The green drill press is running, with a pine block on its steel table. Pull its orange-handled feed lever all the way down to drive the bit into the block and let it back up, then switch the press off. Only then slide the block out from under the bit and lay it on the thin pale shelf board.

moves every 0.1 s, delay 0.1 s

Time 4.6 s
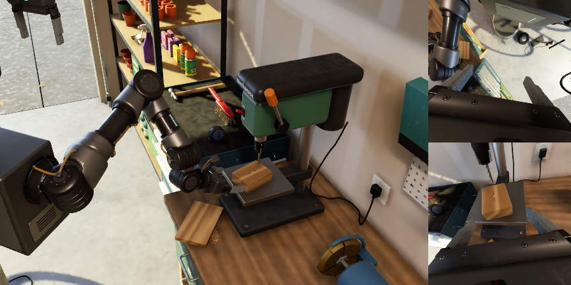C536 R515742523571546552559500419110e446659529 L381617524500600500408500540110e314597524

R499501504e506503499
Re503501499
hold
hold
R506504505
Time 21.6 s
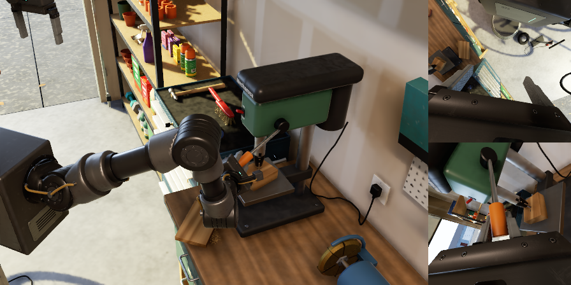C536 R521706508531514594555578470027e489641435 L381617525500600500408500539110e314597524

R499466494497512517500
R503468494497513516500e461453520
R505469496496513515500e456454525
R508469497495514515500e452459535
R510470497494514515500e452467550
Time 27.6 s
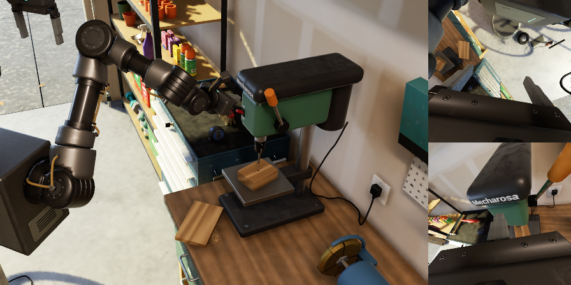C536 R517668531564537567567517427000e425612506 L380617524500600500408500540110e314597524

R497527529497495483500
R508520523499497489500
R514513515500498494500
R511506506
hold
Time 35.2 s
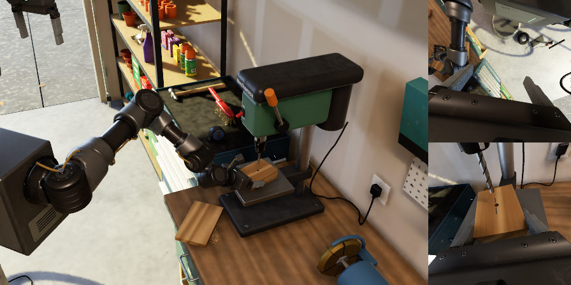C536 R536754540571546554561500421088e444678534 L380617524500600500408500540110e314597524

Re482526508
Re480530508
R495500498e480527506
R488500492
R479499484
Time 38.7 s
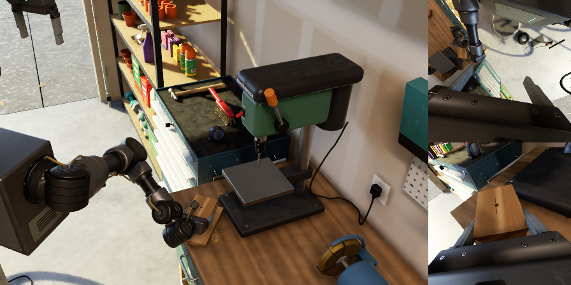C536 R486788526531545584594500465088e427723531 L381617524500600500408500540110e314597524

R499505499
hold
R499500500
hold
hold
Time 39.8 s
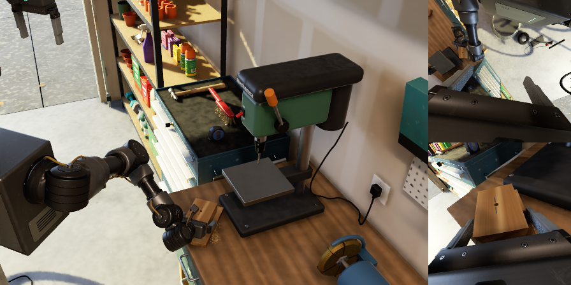C536 R486792525531546583594500465110e428724530 L381617524500600500408500540110e314597524

R499498499
R497494495499500500500
R496487490498500501500
R493478482495501502500
R492470478493502503500e479502503
R493463479491505504500e473500504
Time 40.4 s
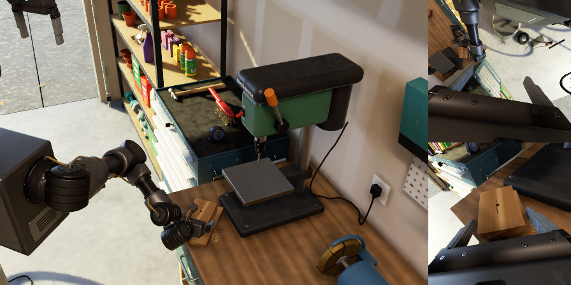C536 R484787521530549582594500465110e424725531 L381617524500600500408500540110e314597524

R496458482490508504500
R498458486490510504500e470499504
R499462489491510504500e481493505
R500471493493508503500e492489505
R500480496496505502500e497490504
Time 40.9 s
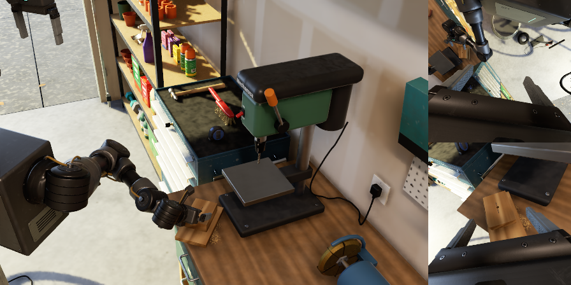C536 R482768513536564569589500454110e411725533 L380617524500600500408500540110e314597524

R501490498498503501500e499495502
hold
hold
hold
hold
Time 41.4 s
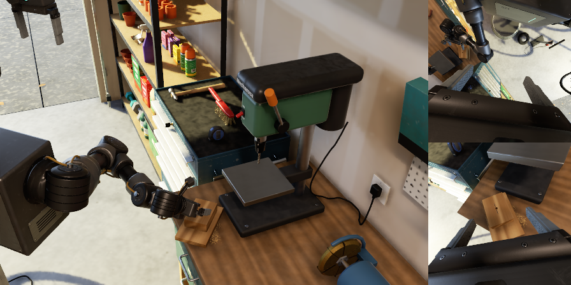C536 R482763512538567564586500449110e410722534 L380617524500600500408500540110e314597524

hold
R500501499
R501501499
hold
hold
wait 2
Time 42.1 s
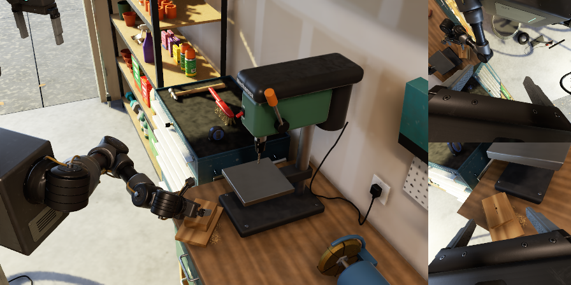C536 R482763512538567564586500449110e410723534 L381617524500600500408500540110e314597524

hold
hold
hold
hold
hold
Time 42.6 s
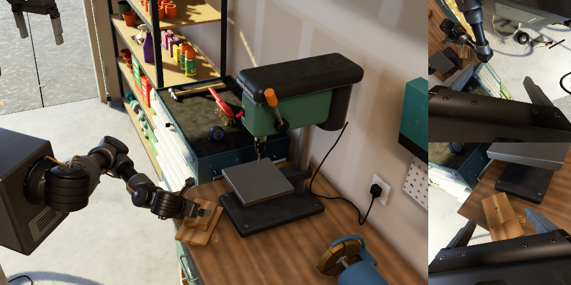C536 R482763512538567564586500449110e410723534 L381617524500600500408500540110e314597524

done
